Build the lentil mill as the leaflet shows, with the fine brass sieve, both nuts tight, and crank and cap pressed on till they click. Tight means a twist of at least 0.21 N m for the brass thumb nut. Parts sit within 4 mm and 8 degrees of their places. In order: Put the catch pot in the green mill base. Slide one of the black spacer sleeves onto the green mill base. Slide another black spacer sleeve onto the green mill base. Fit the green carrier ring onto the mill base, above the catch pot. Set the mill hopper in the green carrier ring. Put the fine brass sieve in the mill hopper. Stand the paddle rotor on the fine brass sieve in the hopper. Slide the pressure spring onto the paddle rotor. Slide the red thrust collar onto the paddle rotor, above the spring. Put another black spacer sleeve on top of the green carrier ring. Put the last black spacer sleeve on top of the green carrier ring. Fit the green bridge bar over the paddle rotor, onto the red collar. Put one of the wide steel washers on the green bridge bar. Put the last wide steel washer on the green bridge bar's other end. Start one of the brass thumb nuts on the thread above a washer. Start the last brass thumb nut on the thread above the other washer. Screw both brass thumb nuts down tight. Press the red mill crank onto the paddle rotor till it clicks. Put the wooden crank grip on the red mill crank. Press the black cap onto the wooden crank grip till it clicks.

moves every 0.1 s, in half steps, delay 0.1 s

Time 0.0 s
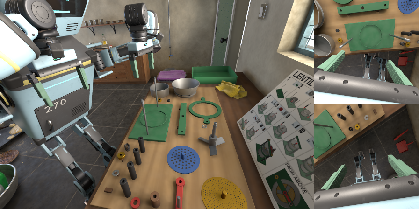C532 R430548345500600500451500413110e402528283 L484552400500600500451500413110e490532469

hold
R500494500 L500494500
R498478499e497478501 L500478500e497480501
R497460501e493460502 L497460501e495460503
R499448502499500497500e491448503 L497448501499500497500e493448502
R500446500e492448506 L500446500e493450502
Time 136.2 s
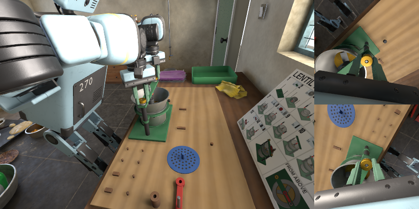C532 R482569364500600500406500467028e456506292 L493569421500600500593500536028e495509498

R500500500500612500500 L500500500500608500500
R500500500500610500500 L498500499500608500500e503510499
R500500500502612501500 L498500499500608500500
R500500500500612500500e494478504 L498500499500608500500
R498500499500612500500 L498500499500606500500
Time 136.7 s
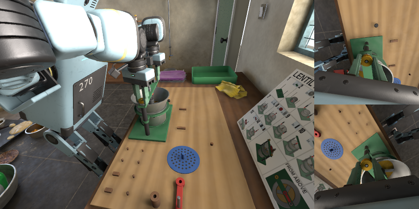C532 R482569365500600500424500565028e455501293 L493569421500600500581500442028e496512498

R500500500500612500500 L498500499500606500500e503512499
R500500500500610500500 L498500499500606500500
R500500500500612500500e493474508 L498500499500608500500
R500500500500610500500 L498500499500608500500e502510501
R500500500500612500500 L497500501500608500500
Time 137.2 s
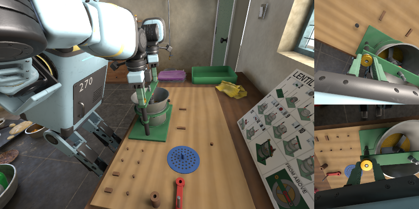C532 R483569365500600500516500599028e454496295 L493569421500600500497500400028e497516498

R500500500500612500500 L497500501500608500500
R500500500500612500500e493474510 L497500501500606500500e502508501
R500500500500612500500 L497500501500608500500
R500500500500610500500 L497500501500608500500
R500500500500604500515 L497500501502600501514e501504496
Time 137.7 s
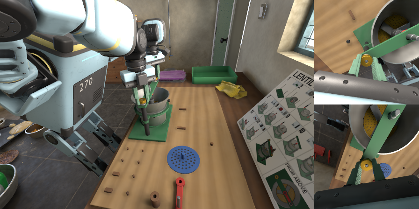C532 R483569364500600500593500538028e452489298 L494569421500600500415500448028e497519498

R500500500500566500511 L499500502502562501511
R500500500500524500500 L499500502500524500500
L500502500
R500498500500492500500 L501500498500492500500
R500498500500454500500 L500500500500454500500
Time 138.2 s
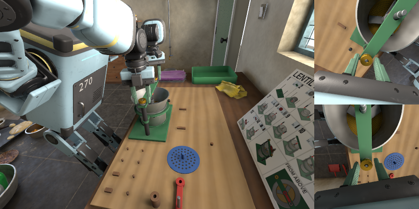C532 R483569364500600500600500500039e451486300 L493569421500600500401500483039e497520498

R500500500500414500500e504520487 L500500500500416500500
R500502500500392500500 L500500500500398500500
R500500500500388500500 L500500500500394500500e498486499
R500500500500390500500 L500500500500394500500
R500500500500390500500e505520491 L500500500500394500500
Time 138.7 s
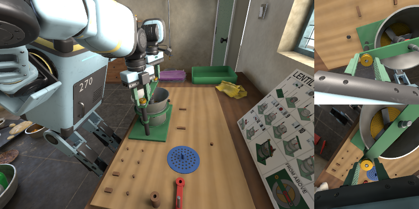C532 R483569365500600500567500574039e453491297 L493569421500600500444500417039e497518498

R500500500500390500500 L500500500500394500500
R500500500500390500500 L500500500498394499500e496486505
R500502500500390500500 L500500500498394499500
R500500500500390500500 L500500500500394500500
R500500500500388500500e502518492 L500500500499392502500e496490499
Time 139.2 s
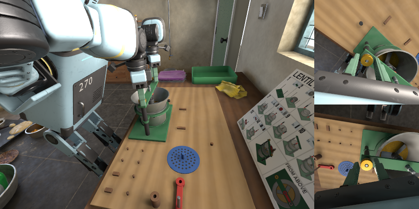C532 R482569365500600500471500596039e454497295 L493569421500600500538500408039e497515498

R500500500502390501500 L500500500500394500500
R498500499500388500500 L500500500500392500500
R500500500500388500500e504518495 L500500500500394500500e496486499
R500500500500390500500 L500500500500394500500
R500500500500390500500e503514497 L500500500500394500500
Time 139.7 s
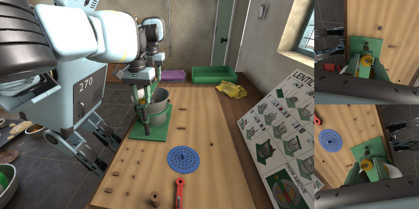C532 R482569364500600500403500525039e455503293 L493570421500600500598500481039e496512498

R500502500500390500500 L500498500500394500500
R500500500500390500500 L500500500500394500500e496482501
R500502500500388500500 L500502500500394500500
R500500500500388500500e503516497 L500500500500394500500
R500502500500390500500 L500500500500394500500
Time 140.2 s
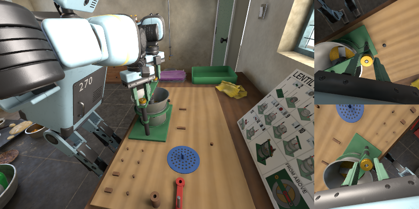C532 R482569364500600500429500430039e456507292 L493570421500600500570500571039e495508498

R500500500500390500500e504512499 L500498500500394500500e495480496
R500500500500388500500 L500500500500392500500
R500498500500390500500 L500500500500392500500
R500500500500390500500e503512499 L500500500500394500500
R502500501500398500500 L500500500500402500500
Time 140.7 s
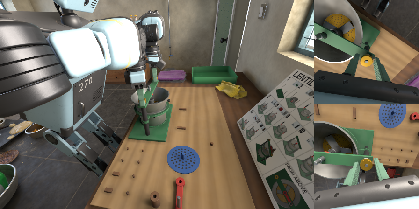C532 R482569364500600500523500403039e457512291 L493570421500600500479500598039e494504498

R500500500500434500500 L500500500500438500500
L500500500500478500500
L500500500500496500500
R500500500498500499461 L500500500500500500461
hold
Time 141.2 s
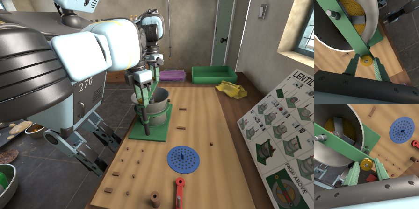C532 R483569364500600500558500419039e458513291 L493570421500600500444500583039e494503497

R500500500500500500500
hold
hold
hold
R500500500500546500500e498490499 L500500500500544500500e500500500
R500500500500592500500 L500500500500588500500
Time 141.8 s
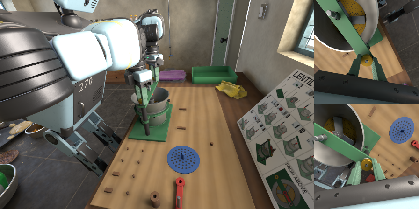C532 R483569364500600500559500419028e458513292 L493570421500600500444500583028e494503497

R500500500500610500500 L500500500500606500500
R501500498500612500500e496484501 L500500500500606500500e504514501
R501500498500612500500 L500500500500606500500
R501500498500610500500 L500500500500606500500
R501500498500610500500e494484498 L500500500500608500500
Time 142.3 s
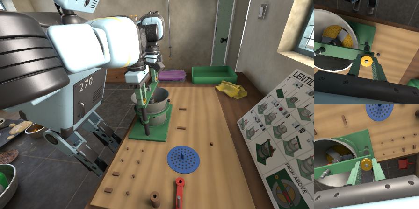C532 R482569364500600500469500405028e457509292 L493570421500600500531500595028e495506498

R501500498500612500500 L499500502500608500500
R501500498500612500500e495482503 L499500502500606500500e503510503
R501500498500612500500 L500500500500608500500
R501500498500610500500 L500500500500606500500
R501500498498610499500e495478503 L500500500500606500500e504508501
